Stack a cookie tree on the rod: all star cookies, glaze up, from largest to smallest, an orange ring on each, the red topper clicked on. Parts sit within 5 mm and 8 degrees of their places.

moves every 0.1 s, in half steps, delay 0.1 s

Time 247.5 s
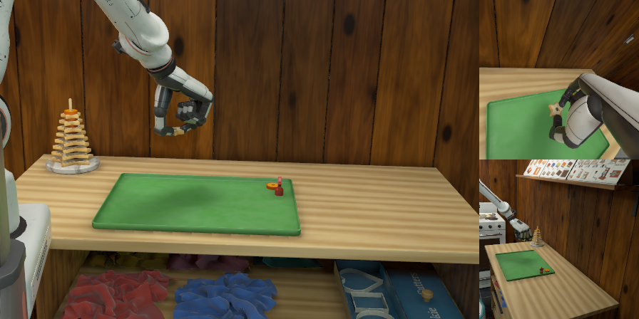C518 R464606627490599509570500572011t524544654i525589656m509564590r485561579l468559572e411483518

R410482571499464503500
R410482571501464502500
R408482572501464502500
R409482573501464502500
R413482571501466502500
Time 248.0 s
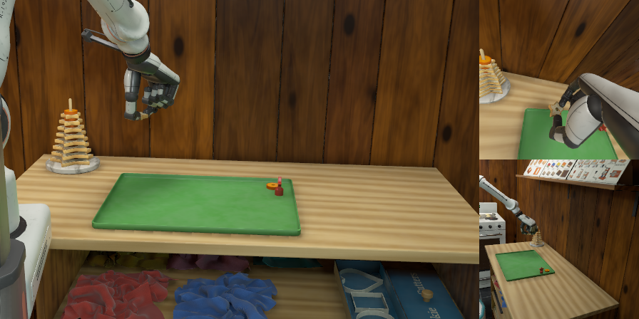C518 R440602646489599504542501591011t524544654i525589656m509564590r485561579l468559572e409486526

R410482571502468503500
R410484571502468503500
R408486572503468501500
R411488570503470501500
R411488570501472502500
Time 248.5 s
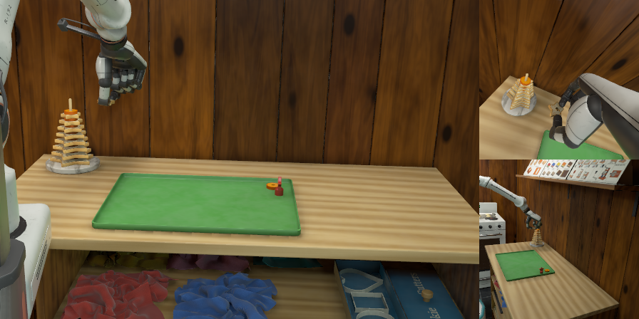C518 R416598666489599500513502599011t524544654i525589656m509564590r485561579l468559572e406493538

R411490570501474502500
R417496564504478502500
R431500552504484502500
R449502539501492502500
R467504526501496502500
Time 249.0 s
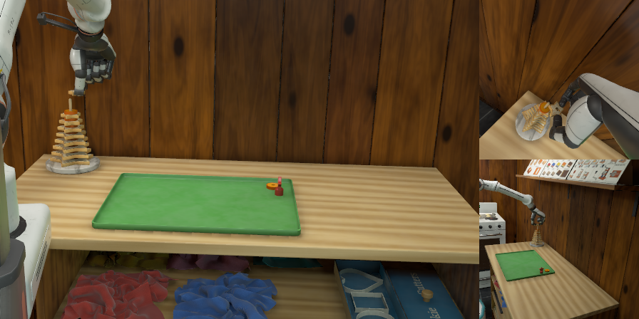C518 R394596683489599497491502600011t524544654i525589656m509564590r485561579l468559572e401504552

R482504513t501506498i501494498m500500499
hold
hold
R499498498503502501500t500503499i500497499
Rm500500501r500500501l501500501
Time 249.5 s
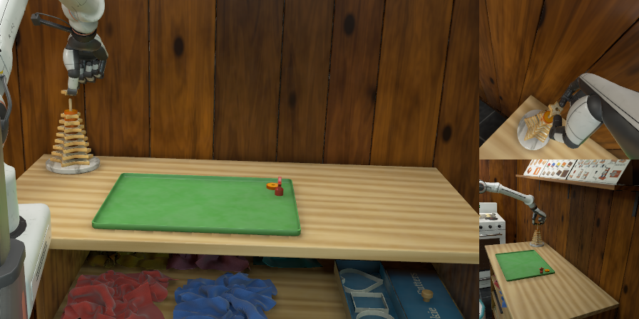C518 R389597687489599497489502599011t524544654i525589656m509564589r485561579l468559572e400507555

Rm500499502r500500502l501499502
Rm500499503
R501500497l501499501
R501502494
R501504494
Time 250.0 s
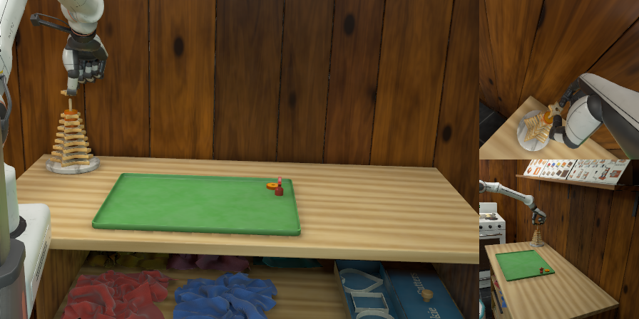C518 R389597687489599498489501599011t524544655i525589656m509563591r485561581l469558574e400507555

R501506494m500500501r500499501l501500501
R500512496
R501516497
R501524497
R501530497
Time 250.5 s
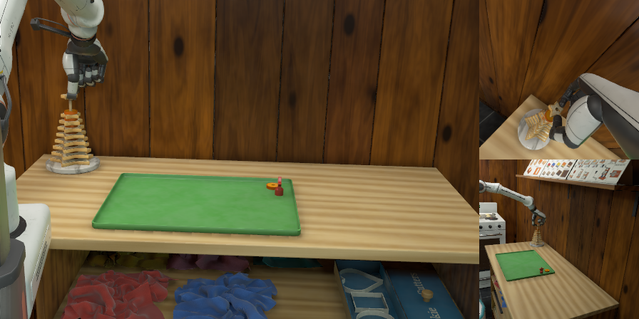C518 R389600686489599498490501599011t524544655i525589656m509563593r485560582l469558575e400507555

R501532497
R499522498500498500500
R499512498
hold
hold
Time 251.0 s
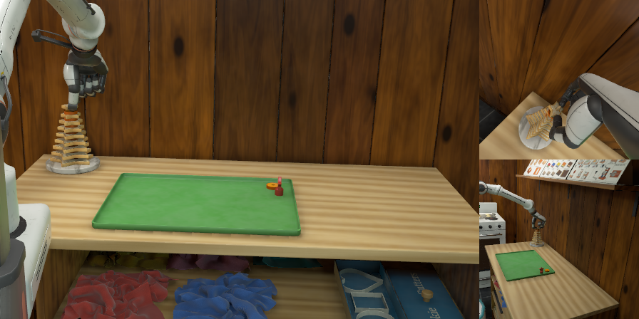C518 R389607686489599497489501599011t524544655i525589656m509563593r485560582l469558575e400509557

hold
R501498497t500502499i500499499
Rt500499500i500499500
Ri500501500
Rt500498500i500502500
Rt500498500i500503500
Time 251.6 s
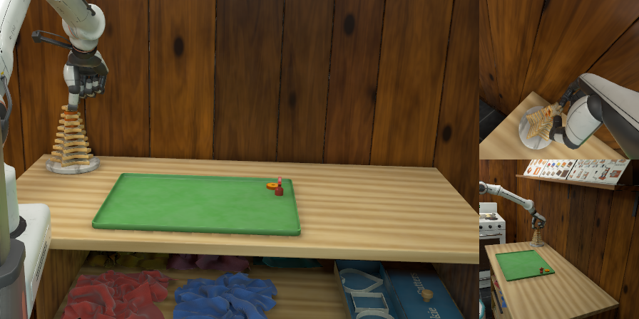C518 R389607686489599497489501599013t524543655i525590657m509563593r485560582l469558575e400509557

Rt500497500i500503500
Rt500496500i499504500m500499505r500499503l501498503
Rm500499508r500500505l501498506
Rm500500508r500500505l500499505
Rt500499500m500500507r500501505l500500504
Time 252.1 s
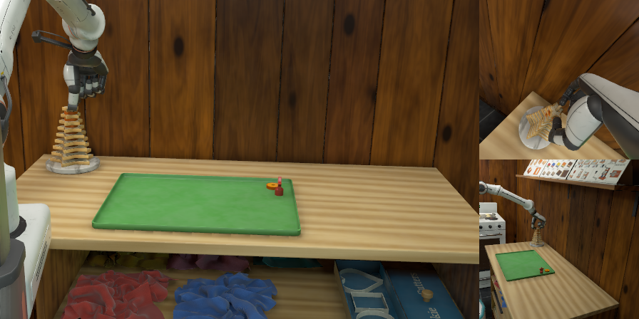C518 R389607686489599497489501599019t524538654i524595657m509562597r486559586l470556578e400509557

Rr500500503
Rm500500503r500500503l501500502
R503492498r500499502l501500502
R506480499r500499502
R519472500l500499502
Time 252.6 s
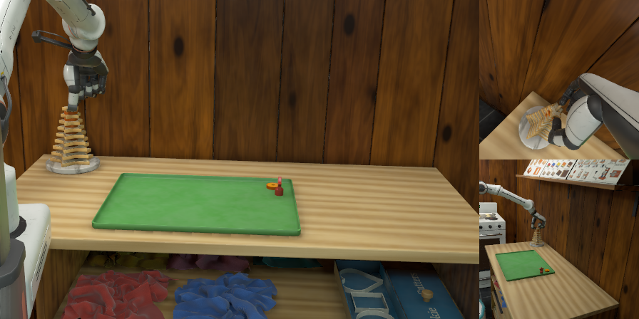C518 R390607686489599497489501599021t524537654i524596657m509562605r486559591l470556583e400509557

R536470501r500499502
R553476498499508503500
R563488487498518504500r500499501l501500500
R564498478496526505500
R570504475497532507500
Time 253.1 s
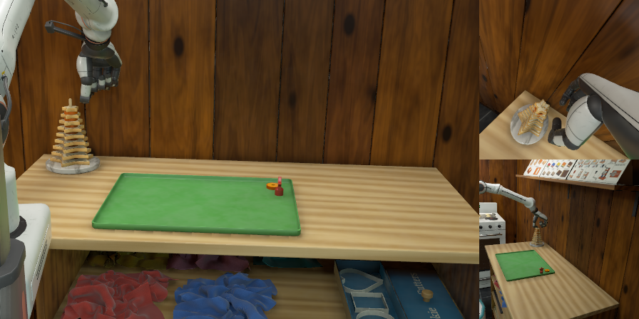C518 R400601686487599497495502600021t524537654i524596657m509562605r486558594l469555585e404507555

R570508473497536507500
R572510472497536507500
R569510471497536507500
R567510472497536507500
R568512474497538507500
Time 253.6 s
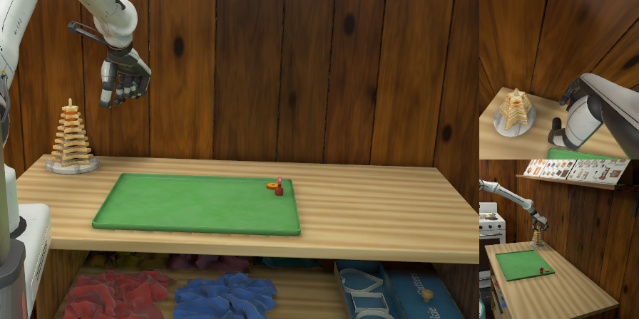C518 R419604679479598500527506596021t524537654i524596657m509562605r486557594l470555585e408503550

R567512475497536507500
R570512475499536506500
R567510475500536507500
R565512476500536507500
R566512477500538507500
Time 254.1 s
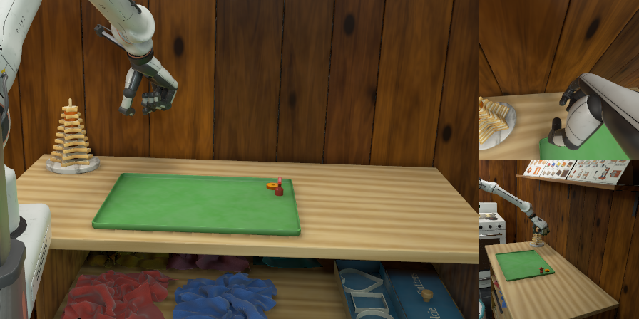C518 R437607673472596508558510581021t524537654i524596657m509562605r486557594l470555585e413501547

R568514476501538506500
R566514477501536506500
R569512478501536506500
R569514478503538505500
R568514476503536505500
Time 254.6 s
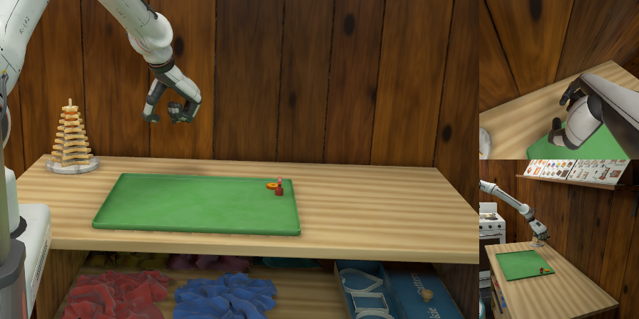C518 R456611668469593519581515556021t524537654i524596657m509562605r486557594l470555585e418501545

R568514476503536505500
R572514479503538505500
R572514479505538504500
R572514479505538504500
R573516478505538504500
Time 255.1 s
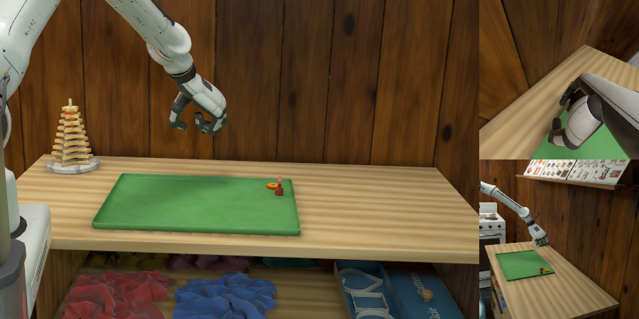C518 R475615663472590533595519526021t524537654i524596657m509562605r486557594l470555585e423503545

R574516479507536503500
R574514479507536503500
R573516478507536503500
R570516480506534501500
R567518482506532501500
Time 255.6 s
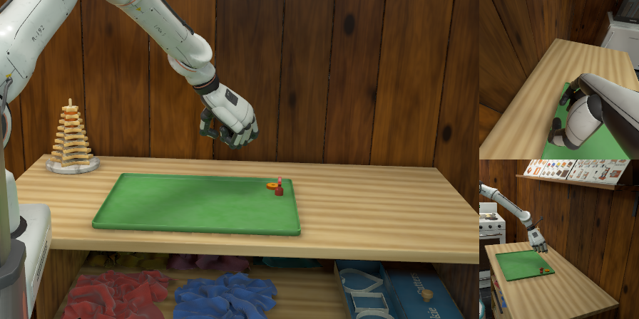C518 R496620658482587546597524494021t524537654i524596657m509562605r486557594l470555585e429507547

R562516482507530500500
R559518482504528500500
R559518482504524500500
R551522484504518500500
R535520488502510499500
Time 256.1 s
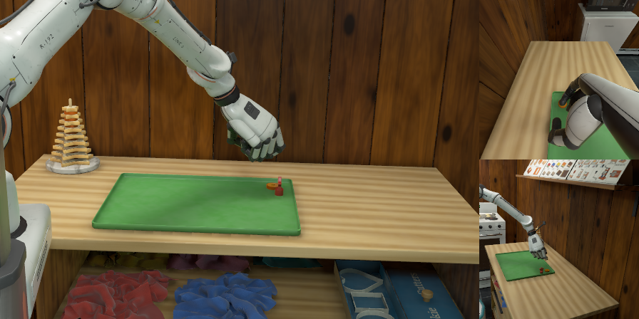C518 R514625654493584554592526470021t524537654i524596657m509562605r486557594l470555585e436514549

R517510494501504497500
hold
hold
hold
hold
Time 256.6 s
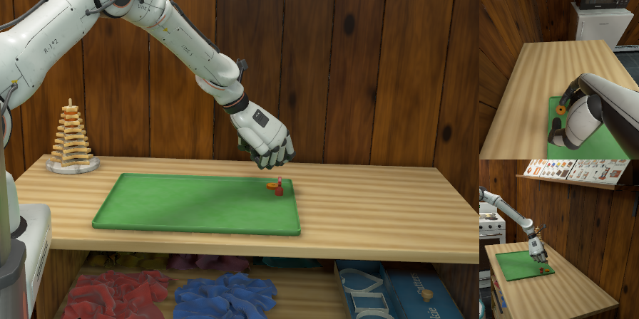C518 R520628652496584555590526466021t524537654i524596657m509562605r486557594l470555585e438517550

hold
hold
R496498498
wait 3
R496500498t499495500i499505500
R492506498t497490510i497511510
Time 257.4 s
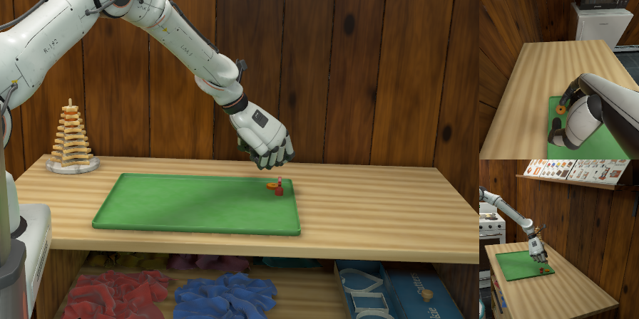C518 R519629653497584555590526466021t524537654i524596657m509562605r486557594l470555585e438517550

R489512497t496487517i498515520
R487512499t499484519i499515518
R488510500t502489512
R488512500t501494505
R490512499t501498501
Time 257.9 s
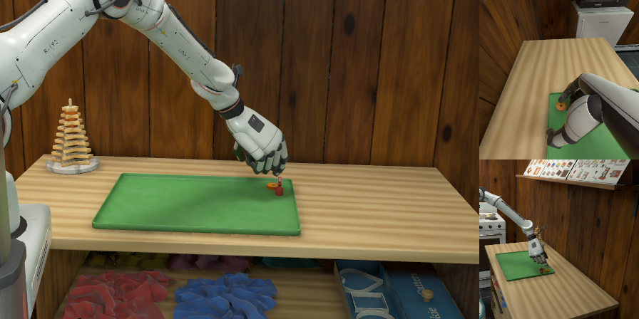C518 R517632653497584555590526466052t522517676i522617678m509562605r486557594l470555585e437518551

R492512498t500499500
R494514499t500499500
R496516498t499500500
R492512498
R483504499
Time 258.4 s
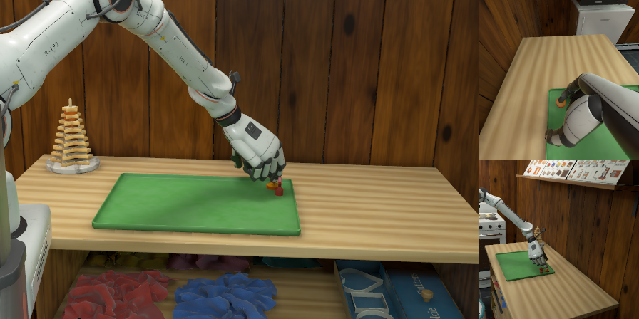C518 R515637653497584555590526466053t522516677i522617678m509562605r486557594l470555585e437520552

R474500500
R469498500
R468496501
R466498502
R466498502
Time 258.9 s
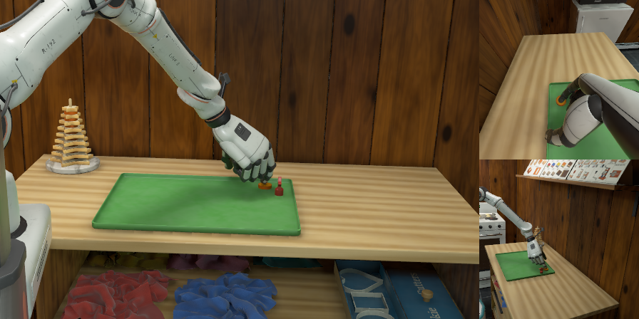C518 R508637654497584555590526466052t521516677i522617678m509562605r486557594l470555585e435518552

R467498500
R469496500
R472494501
R481486500
R490472499
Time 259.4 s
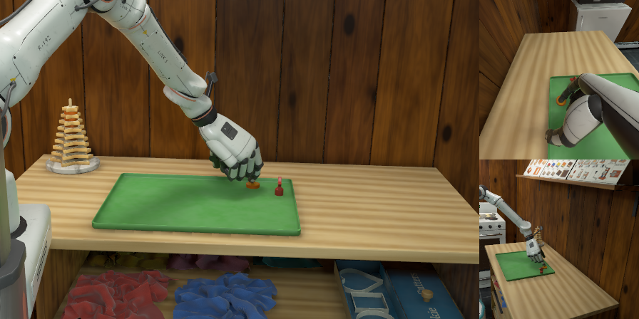C518 R500637654497584555590526466052t521516677i522617678m509562605r486557594l470555585e431515553

R498466497
R498470497
R498484497
R499492498
hold
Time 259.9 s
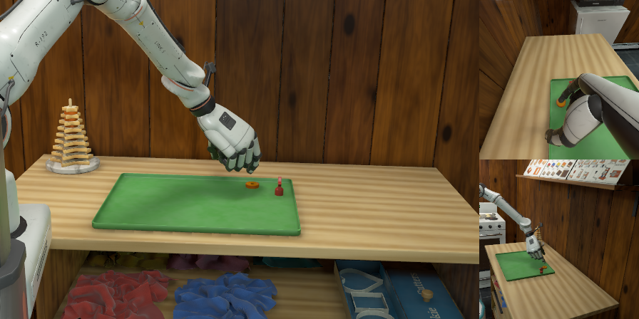C518 R500631654497584555590526466052t521516677i522617678m509562605r486557594l470555585e429512551

hold
R503500498497498499500t500503500i500497500
R510504496492496498500t501506497i500491491
R518512496486492497500t501510489i501488484
R526518496481486493500t501511481i502489480
R530526495475482490500t500506487i501497491
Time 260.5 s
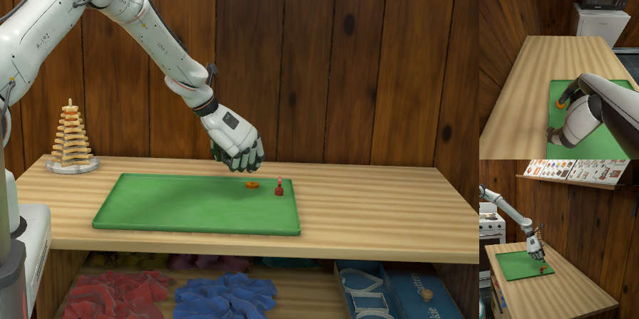C518 R502633654496587549592523468040t522523673i522606669m509562605r486557594l470555585e430514552

R533528496474482488500t500503491i500498495
R533526496475484487500t501503497i500498499
R529522494478486488500t500503496i500498498
R518514496483490492500t501502497
R511508498491496494500t500501498
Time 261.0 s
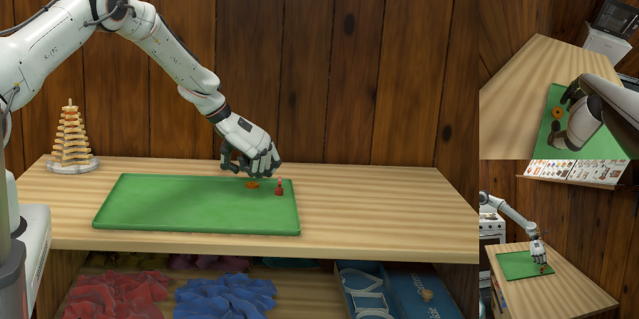C518 R511641652498596527598508480028t523532657i523600657m509562605r486557594l470555585e434525557

R506502499497498495500
R501500497499500498500
hold
hold
R500510500
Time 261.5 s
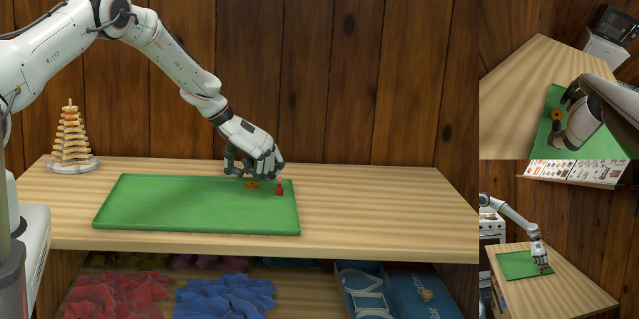C518 R513642651500597523598504482027t523533655i523600656m509562605r486557594l470555585e435528559

R500522500
R499526498
R499516498
R499508498
R499502498
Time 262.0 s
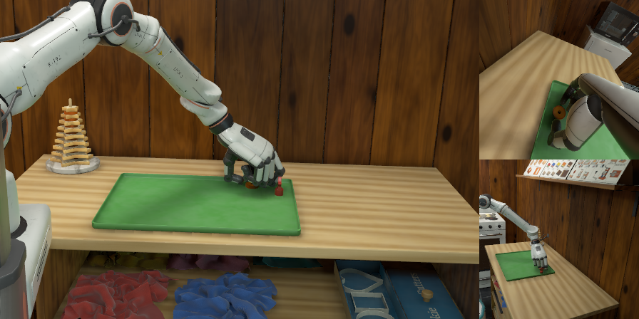C518 R513648651500597523598504481027t523533655i523600656m509562605r486557594l470555585e436531560

Ri500501500
hold
Rt501505500i500498500
Rt501510500i501492501
R499500498t501513500i501489501
Ri501489501
Rt500495500i500500499
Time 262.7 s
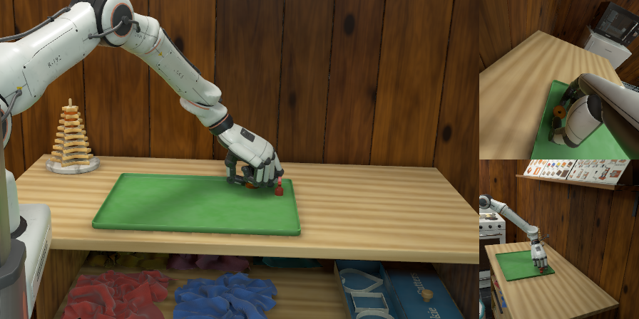C518 R513648651500597523598504481015t524542655i524593656m509562605r486557594l470555585e436531560

Rt500497498i500498498m500500499r500500499l500500499
R496500498t500499498m500500495r500500496l501500496
R496494498
R499486498t500504499i500497500m500500495r500500496l501501496
R499474498t501505500i501496500m500500496r500501496l500501497
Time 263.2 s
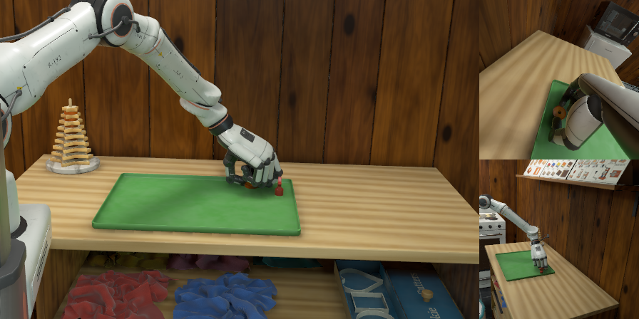C518 R513648651500597523598504481016t524539654i525591656m509562601r486557590l470555581e436531560

R499466498t501505499m500500496r500501496l500501497
R491464501500496500500t501505499i501495499m500500496r500501496l500501497
R482464502500492500500m500500496r500501496l500501497
R465462508500484500500t500503499i500497499m500501497l500501497
R449462513500476500500r499502498
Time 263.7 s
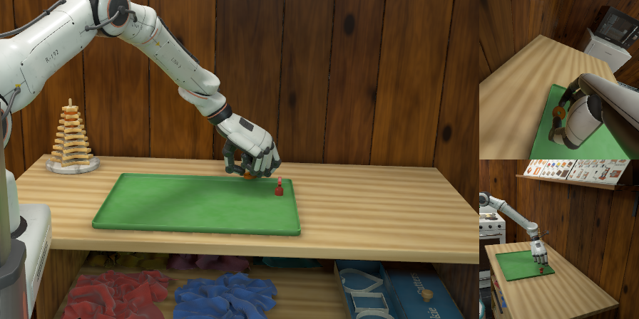C518 R511640652500597523599504484015t524540655i525590657m509562594r486558584l470557576e434526558

R432460516501468502500t500504498
R426462518499466503500t501505498i501496499
R421460521499462503500i501496498m500500498r500501498l500501499
R421462521499462503500t501506498i501495498l500501498
R423464517499462503500t501507498i501494498m500500497r500501498
